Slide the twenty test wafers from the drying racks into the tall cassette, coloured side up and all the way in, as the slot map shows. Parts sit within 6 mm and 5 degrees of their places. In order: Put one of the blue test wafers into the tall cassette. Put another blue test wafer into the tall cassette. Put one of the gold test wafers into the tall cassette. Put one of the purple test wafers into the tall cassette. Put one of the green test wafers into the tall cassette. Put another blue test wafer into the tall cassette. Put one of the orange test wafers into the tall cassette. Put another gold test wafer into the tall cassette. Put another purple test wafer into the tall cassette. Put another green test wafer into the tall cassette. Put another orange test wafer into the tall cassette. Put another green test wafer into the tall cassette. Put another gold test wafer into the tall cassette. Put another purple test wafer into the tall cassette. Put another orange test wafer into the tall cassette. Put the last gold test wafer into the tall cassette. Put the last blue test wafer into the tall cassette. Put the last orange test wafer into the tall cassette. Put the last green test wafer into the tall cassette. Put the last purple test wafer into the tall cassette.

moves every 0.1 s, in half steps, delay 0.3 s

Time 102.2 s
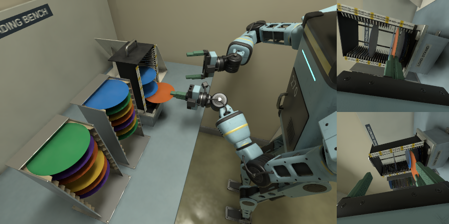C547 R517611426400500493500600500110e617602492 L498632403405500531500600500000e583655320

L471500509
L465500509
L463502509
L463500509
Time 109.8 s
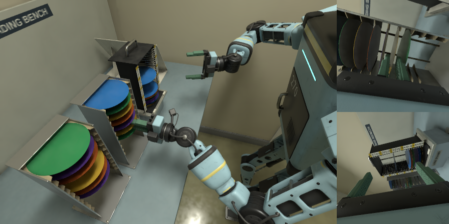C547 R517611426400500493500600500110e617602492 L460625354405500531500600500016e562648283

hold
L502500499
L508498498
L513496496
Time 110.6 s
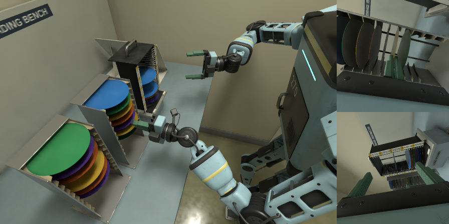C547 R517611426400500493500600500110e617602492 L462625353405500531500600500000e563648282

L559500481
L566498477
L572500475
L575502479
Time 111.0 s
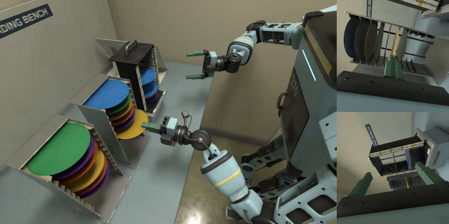C547 R517611426400500493500600500110e617602492 L473624350405500531500600500000e569651277

L576504487
L572504503
L567504532
L559502561e527524552
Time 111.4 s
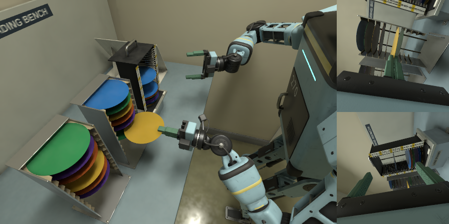C547 R517611426400500493500600500110e617602492 L491625345405500531500600500000e584654268

L545500584
L535502598
L532504601
L536508600
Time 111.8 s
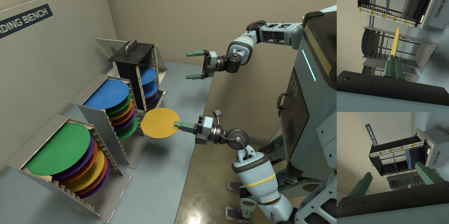C547 R517611426400500493500600500110e617602492 L504626356405500531500600500000e590659278

L534506601
L527502600
L512502597e491490578
L494502588e468484567
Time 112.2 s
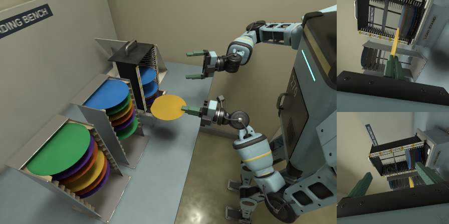C547 R517611426400500493500600500110e617602492 L511627378405500531500600500000e594661299

L469500568e450480549
L449500550e442480537
L441498531
L445500519
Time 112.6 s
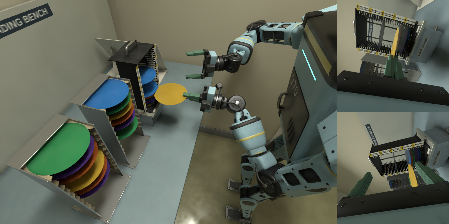C547 R517611426400500493500600500110e617602492 L510627397405500531500600500000e589658314

L462498512
L479500507
L492500502
L498500501
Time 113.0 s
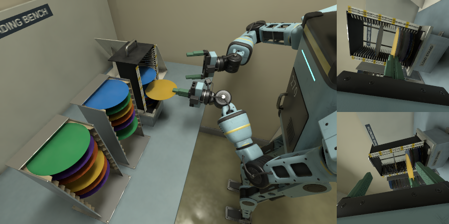C547 R517611426400500493500600500110e617602492 L499626402405500531500600500000e580654319

hold
hold
L496502501
L492502502
L485502505
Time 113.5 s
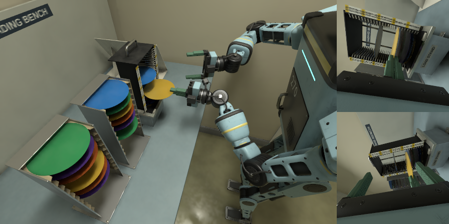C547 R517611426400500493500600500110e617602492 L498626402405500531500600500000e579654320

L479502507
L471500509
L466500511
L464502511
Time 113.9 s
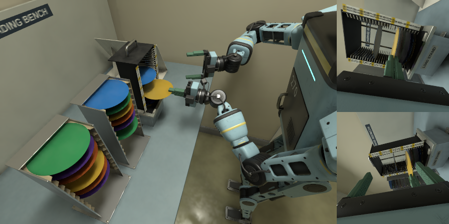C547 R517611426400500493500600500110e617602492 L495627403405500531500600500000e578653320

L466504511
L469502510
L475500508
L483502505
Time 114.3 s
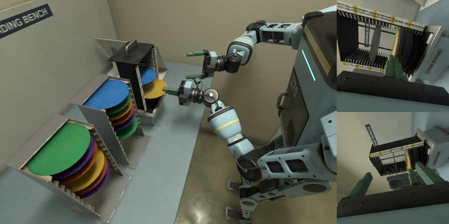C547 R517611426400500493500600500110e617602492 L487628406405500531500600500000e573650323

L489504504
hold
hold
hold
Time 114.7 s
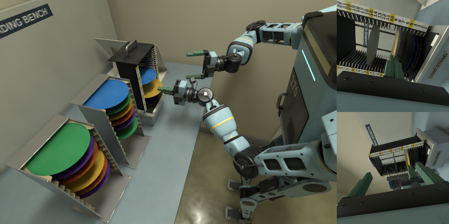C547 R517611426400500493500600500110e617602492 L483628407405500531500600500000e571649325

L500500500500500500514
L500500500500500500510
hold
hold
L502500499
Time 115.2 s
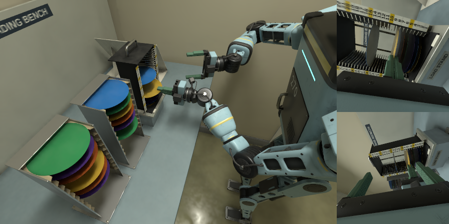C547 R517611426400500493500600500110e617602492 L483628407405500531500600500010e571649325

L504500499
L510500497
L517500495
L523502493
L523502495
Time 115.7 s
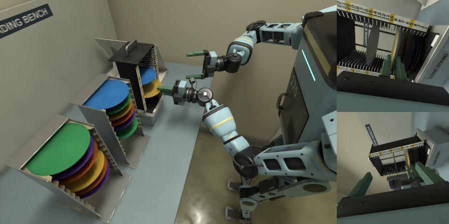C547 R517611426400500493500600500110e617602492 L483628407405500531500600500010e571649324

L517500495
L511502496
L506502498500500500496
L501504497
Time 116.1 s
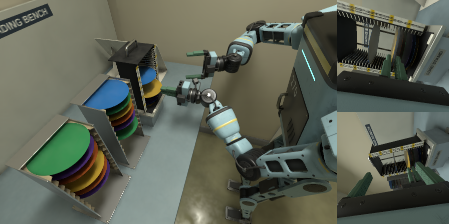C547 R517611426400500493500600500110e617602492 L488628406405500531500600500010e574651323

L499506498
hold
hold
hold
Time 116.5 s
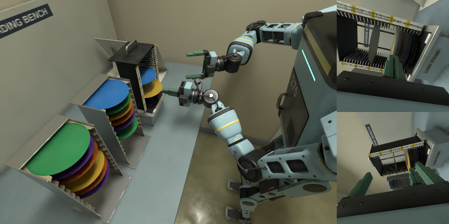C547 R517611426400500493500600500110e617602492 L489629405405500531500600500002e575651322

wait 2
L498500501
L496500501
L492498502
L489498504
L487500504
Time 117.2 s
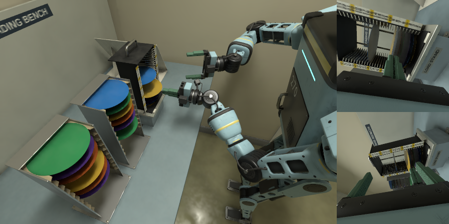C547 R517611426400500493500600500110e617602492 L489629405405500531500600500002e575651322

L485502505
L483500505
L481500506
L483500505
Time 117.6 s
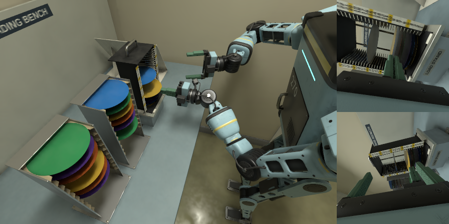C547 R517611426400500493500600500110e617602492 L486629406405500531500600500002e573650323

L487500504
L490500503
L495500504
hold
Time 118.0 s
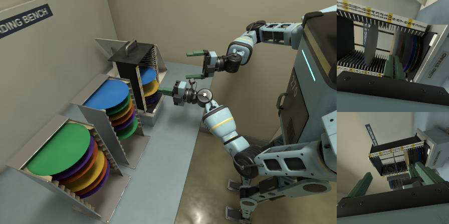C547 R517611426400500493500600500110e617602492 L482629407405500531500600500002e571649325

hold
hold
L509500495
L520500491
L536500482e516516478
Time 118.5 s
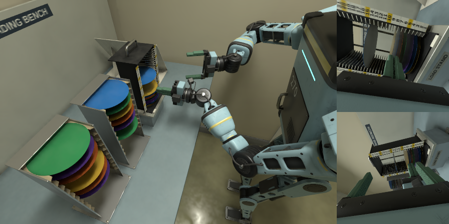C547 R517611426400500493500600500110e617602492 L482629408405500531500600500002e570648325

L545500471500500500514
L537502444
L518502419
L495502403
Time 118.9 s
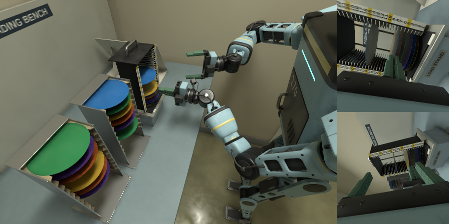C547 R517611426400500493500600500110e617602492 L487629405405500531500600500002e574652321

L475504401
L467504401
L467500401
L471498400
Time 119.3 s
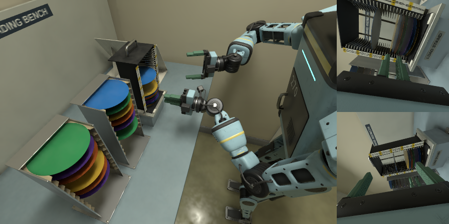C547 R517611426400500493500600500110e617602492 L490629390405500531500600500016e577656309

L471500400e491488411
L467504401
L463504403
L465506402
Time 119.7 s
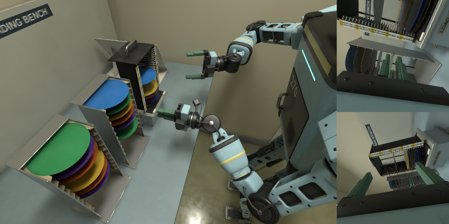C547 R517611426400500493500600500110e617602492 L483630366405500531500600500016e575655285

L466508399
L468508397
L468508393
L468506393
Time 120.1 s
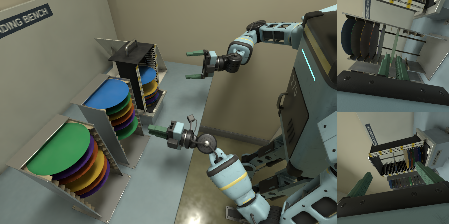C547 R517611426400500493500600500110e617602492 L476631347405500531500600500016e574652271

L467504395
L466502399
L464502404
L454500420
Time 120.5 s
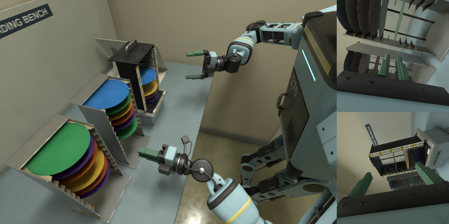C547 R517611426400500493500600500110e617602492 L469632321405500531500600500016e577642251

L443496440
L443496472
L446500500
L450502516
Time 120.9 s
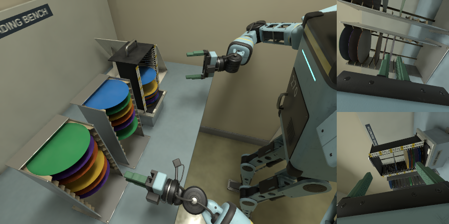C547 R517611426400500493500600500110e617602492 L461633304405500531500600500016e577637244

L455502516
L464502513
L475502508
L489502504
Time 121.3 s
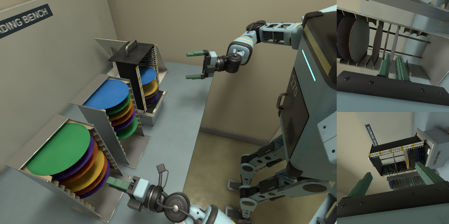C547 R517611426400500493500600500110e617602492 L449632302405500531500600500016e569635247

hold
L500500500
hold
L500500500500500500484
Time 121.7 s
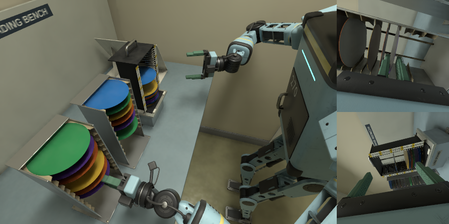C547 R517611426400500493500600500110e617602492 L443633304405500531500600500016e564635251

hold
hold
hold
hold
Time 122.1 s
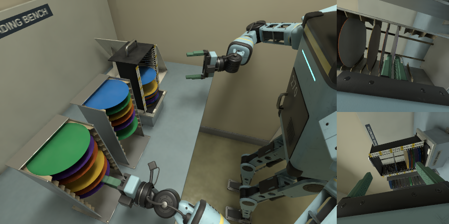C547 R517611426400500493500600500110e617602492 L443633304405500531500600500000e564635251

L506498498
L516494497
L531496490
L541500485
L549498482
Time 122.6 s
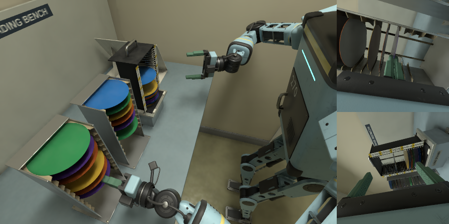C547 R517611426400500493500600500110e617602492 L445632304405500531500600500000e565635250

L553496481
L557498480
L561500481
L566500477
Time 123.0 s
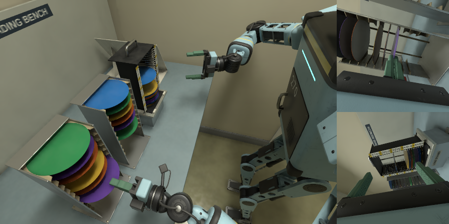C547 R517611426400500493500600500110e617602492 L455632300405500531500600500001e574635243

L570502476
L573502485e569500478
L574500502
L569500526
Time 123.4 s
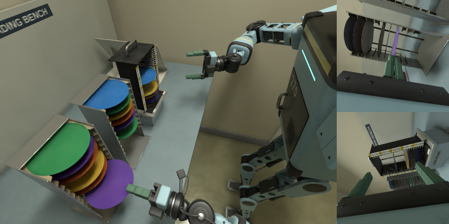C547 R517611426400500493500600500110e617602492 L470632295405500531500600500000e587634237

L564500549
L551498576
L540496594
L531492599
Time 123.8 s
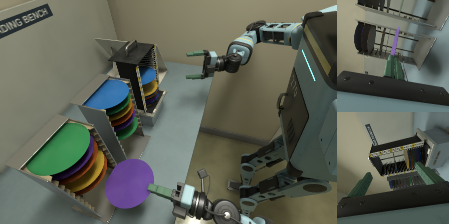C547 R517611426400500493500600500110e617602492 L483632298405500531500600500000e597635236

L531492597
L531486597
L531482597
L529480600
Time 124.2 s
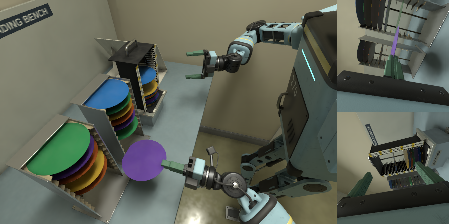C547 R517611426400500493500600500110e617602492 L492631318405500531500600500000e597643244

L529482600e479536586
L529486598
L531488597
L532490597
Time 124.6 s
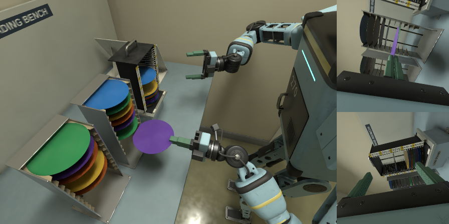C547 R517611426400500493500600500110e617602492 L499627342405500531500600500000e591654265

L532488597
L531488597
L531492599e502506594
L530496602
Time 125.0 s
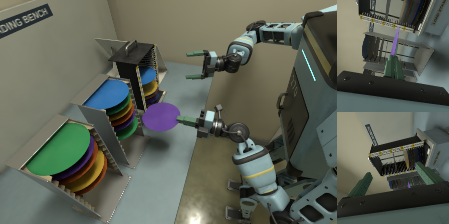C547 R517611426400500493500600500110e617602492 L506624363405500531500600500000e591660286

L527498599
L514496592
L497496585e472482563
L472498565e444478543
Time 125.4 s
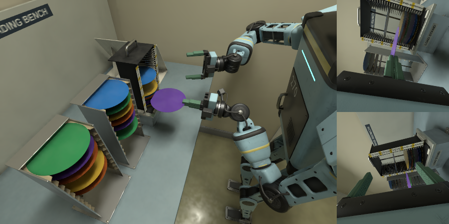C547 R517611426400500493500600500110e617602492 L511623382405500531500600500000e592661301

L451500545
L444504528
L447500519
L461498510
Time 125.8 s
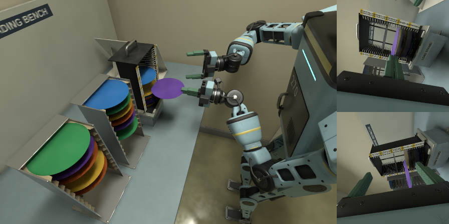C547 R517611426400500493500600500110e617602492 L507622399405500531500600500000e584656317

L477498505
L488500502
hold
L500500500
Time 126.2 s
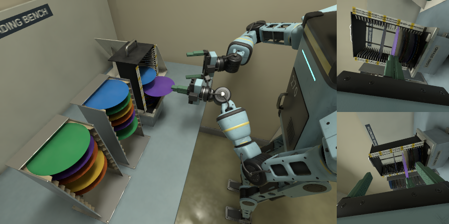C547 R517611426400500493500600500110e617602492 L498622402405500531500600500000e579654320

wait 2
L496500501
L492498502
L485498505
L477500507
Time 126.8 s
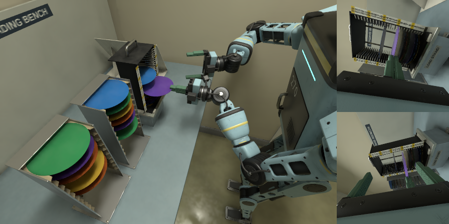C547 R517611426400500493500600500110e617602492 L498622402405500531500600500000e578653320

L470500512
L466500513
L464500511
L463500509
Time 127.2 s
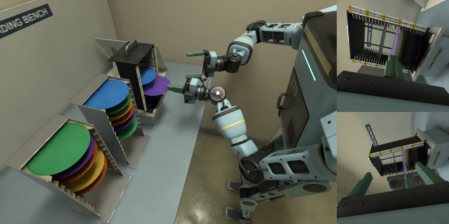C547 R517611426400500493500600500110e617602492 L494622403405500531500600500000e576652321

L463502509
L465504509e473484506
L469504510
L475502508
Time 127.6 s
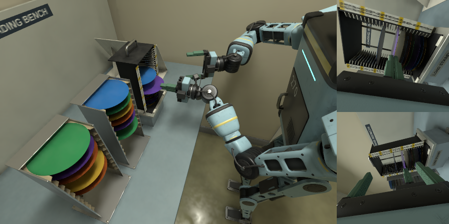C547 R517611426400500493500600500110e617602492 L485622406405500531500600500000e571649325

L482500508
L487500504
L494500502
hold
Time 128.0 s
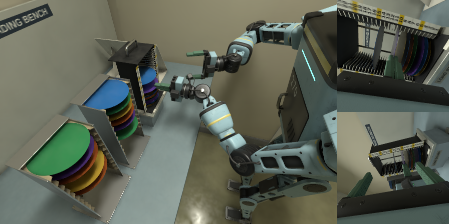C547 R517611426400500493500600500110e617602492 L479623408405500531500600500000e567646326

hold
L500500500500500500514
L500500500500500500510
hold
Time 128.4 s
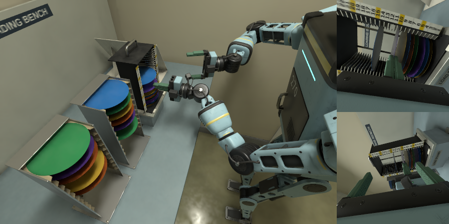C547 R517611426400500493500600500110e617602492 L478623408405500531500600500000e566645326

hold
L502500499
L504500499
L510500497
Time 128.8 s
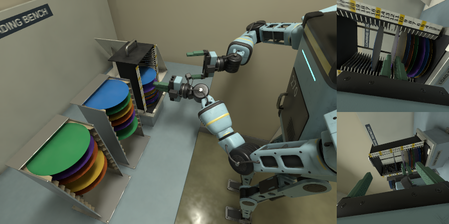C547 R517611426400500493500600500110e617602492 L478623408405500531500600500010e566645326

L519500494
L525500492
L525502492
L521500493
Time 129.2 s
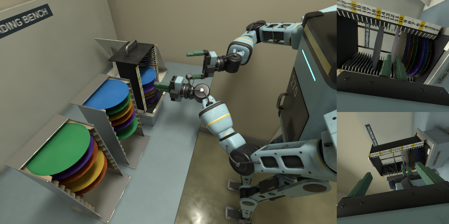C547 R517611426400500493500600500110e617602492 L480623408405500531500600500010e567646326

L513502496
L506500498
hold
hold
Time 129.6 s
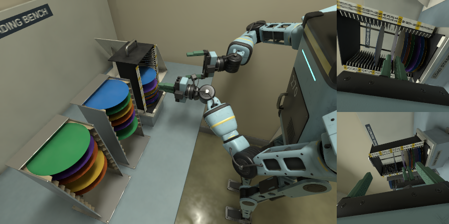C547 R517611426400500493500600500110e617602492 L485623406405500531500600500010e570649324

hold
L510500499
L518500492
L530502474
L532504454500500500506
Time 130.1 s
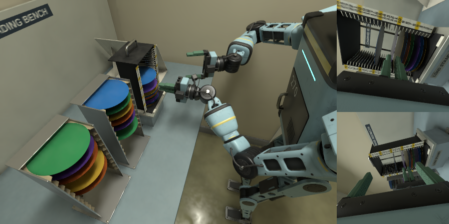C547 R517611426400500493500600500110e617602492 L485623406405500531500600500010e571649324

L516508430
L495514409
L478520398
L472524398
